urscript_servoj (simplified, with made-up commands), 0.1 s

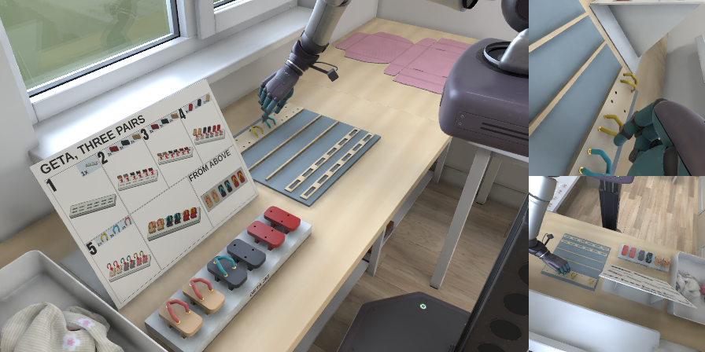R joints 10 88 -31 60 -88 -69 13, 629 -132 58, 35 -1 -94, 10 99 3, 28, tips 15 17 124, 15 77 126, 6 44 74, -10 40 66, -21 39 59. Torso joints 864. Base. Camera 58 839 703, 41 -67 -61, -85 -52 0
servoj([0.1717, 1.5423, -0.5410, 1.0451, -1.5395, -1.1967, 0.2273])
rq_move(180)
set_thumb([0.015, 0.017, 0.124])
set_index([0.015, 0.077, 0.126])
set_middle([0.006, 0.044, 0.074])
set_ring([-0.010, 0.040, 0.066])
set_little([-0.021, 0.039, 0.059])
set_torso([0.864])
set_base([0.000, 0.000, 0.0000])

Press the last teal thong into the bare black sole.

servoj([0.1775, 1.5755, -0.5324, 1.0207, -1.5269, -1.1796, 0.2248])
rq_move(179)
set_middle([0.006, 0.044, 0.073])
set_ring([-0.010, 0.041, 0.065])
